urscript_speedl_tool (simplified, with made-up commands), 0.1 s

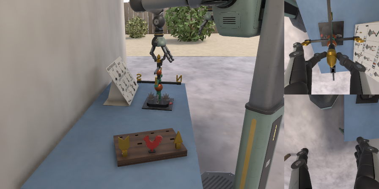R 488 157 1611, 0 100 0, -99 0 16, 126, tips 0 -75 145, 23 74 147, 0 74 147, -23 74 147. L 101 293 1374, 1 100 1, -94 0 34, 22, tips 0 21 145, 23 -84 143, 0 -19 146, -23 -87 141. Base. Camera 609, -1 36 93, 100 2 0

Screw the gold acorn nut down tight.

right: speedl(in_tool([0.000, 0.000, 0.000, 0.00, 0.00, 0.00]), a=5)
right: rq_move(0)
right: set_thumb([0.000, 0.000, 0.000])
right: set_index([0.000, 0.000, 0.000])
right: set_middle([0.000, 0.000, 0.000])
right: set_ring([0.000, 0.000, 0.000])
left: speedl(in_tool([0.000, 0.000, 0.000, -0.05, -0.06, 1.22]), a=5)
left: rq_move(241)
left: set_thumb([0.000, 0.000, 0.000])
left: set_index([0.000, 0.000, 0.000])
left: set_middle([0.000, 0.000, 0.000])
left: set_ring([0.000, 0.000, 0.000])
set_base([0.000, 0.000, 0.00])
